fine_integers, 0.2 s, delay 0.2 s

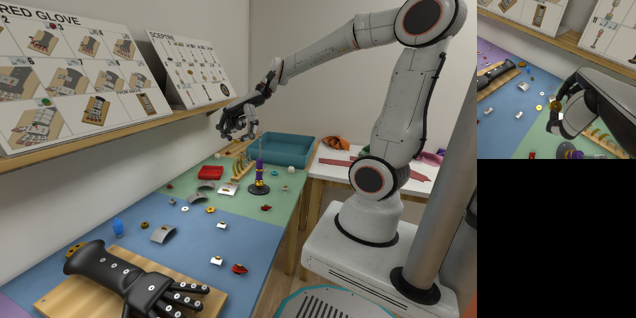R 504 53 1037, -15 34 -93, 93 37 -2, 15, tips 25 41 155, 25 90 157, 9 64 90, -14 61 80, -31 59 73. Base. Camera 39 668 1281, 55 -75 -37, -81 -59 0
50351,5272,103674,-15805,-23195,-2816,1525,2484,4062,15526,2496,9021,15720,934,6412,8981,-1429,6111,7993,-3146,5937,7316,0,0,0

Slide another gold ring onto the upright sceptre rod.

49134,-4633,106263,-15983,-23084,-2960,22,2572,5134,15101,2653,8062,15299,934,6357,9045,-1441,6111,8012,-3097,5932,7320,1,0,0
